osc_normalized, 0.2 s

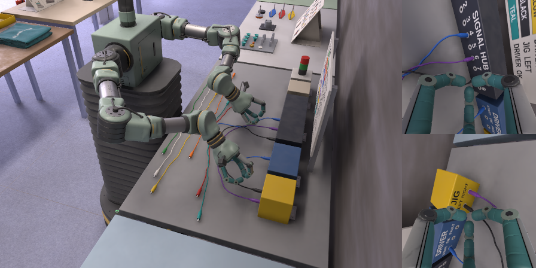R 630 -390 95, 70 -16 -70, -68 17 -72, 13, tips 0 -14 132, 12 7 132, -13 8 132. L 607 -47 105, 67 23 -70, 65 27 71, 13, tips 0 14 132, 13 -8 132, -13 -7 132. Base. Camera 733 -1167 896, -25 74 -62, 95 32 1

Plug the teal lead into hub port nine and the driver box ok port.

[-0.100, -0.054, 0.065, 0.025, 0.028, -0.188, 0.82, 0.000, 0.000, 0.000, 0.000, 0.000, 0.000, 0.000, 0.000, 0.000, -0.138, 0.135, 0.042, -0.020, 0.022, 0.229, 0.81, 0.000, 0.000, 0.000, 0.000, 0.000, 0.000, 0.000, 0.000, 0.000, 0.000, 0.000, 0.000]
